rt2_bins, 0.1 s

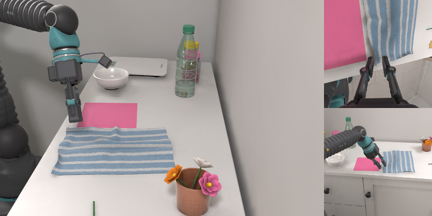R 361 -246 41, 19 -44 -88, 6 -89 46, 22. Camera 595 -1049 460, -3 90 -43, 100 5 3

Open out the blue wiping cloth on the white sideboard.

0 126 128 136 152 138 128 177
